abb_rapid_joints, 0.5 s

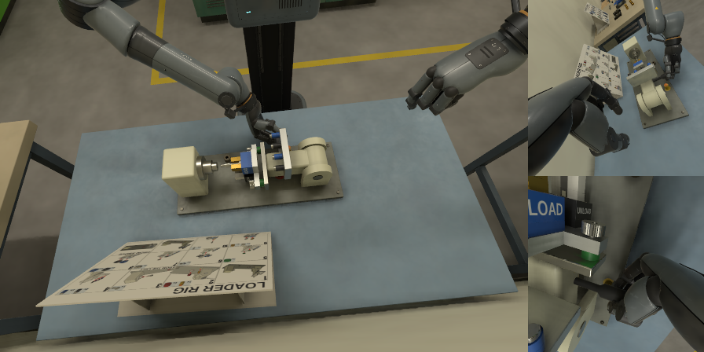R joints 93 66 -112 122 -122 19 29, 464 -15 68, 44 86 -23, -1 -26 -97, 0, tips 16 38 121, 24 53 122, 6 45 118, -14 42 56. L joints 73 73 -40 87 118 -88 -37, 591 244 343, 0 0 -100, -26 97 0, 19, tips 16 -22 124, 26 -71 125, 6 -44 75, -13 -40 66. Torso joints 558. Base. Camera 882 -74 752, -40 -1 -92, 10 99 -5
T_ROB_R: MoveAbsJ [92.7,66.2,-111.7,121.6,-121.6,19.2,28.6], vmax, fine, tool0;
T_ROB_R: g_MoveTo 0.0;
T_ROB_R: Set_thumb [16.1,37.6,121.3];
T_ROB_R: Set_index [24.1,52.9,122.4];
T_ROB_R: Set_middle [5.6,45.2,118.4];
T_ROB_R: Set_ring [-13.5,42.4,56.1];
T_ROB_L: MoveAbsJ [73.3,72.7,-40.0,87.4,118.2,-87.9,-36.8], vmax, fine, tool0;
T_ROB_L: g_MoveTo 19.0;
T_ROB_L: Set_thumb [16.4,-21.9,123.6];
T_ROB_L: Set_index [25.7,-71.2,125.2];
T_ROB_L: Set_middle [5.6,-43.6,74.6];
T_ROB_L: Set_ring [-13.1,-40.3,66.4];
Set_torso [558.0];
Set_base [0.0,0.0,0.0];

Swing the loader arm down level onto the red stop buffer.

T_ROB_R: MoveAbsJ [92.3,66.5,-111.2,121.9,-122.3,19.6,28.9], vmax, fine, tool0;
T_ROB_R: g_MoveTo 0.4;
T_ROB_R: Set_thumb [19.8,61.9,110.7];
T_ROB_R: Set_index [22.1,32.9,112.9];
T_ROB_R: Set_middle [5.6,38.6,116.0];
T_ROB_R: Set_ring [-13.4,42.5,56.1];
T_ROB_L: MoveAbsJ [73.4,72.7,-39.9,87.5,118.2,-88.0,-36.7], vmax, fine, tool0;
T_ROB_L: Set_thumb [16.4,-22.0,123.6];
T_ROB_L: Set_index [25.1,-71.2,125.2];
T_ROB_L: Set_middle [5.6,-43.7,74.7];
T_ROB_L: Set_ring [-13.2,-40.2,66.5];
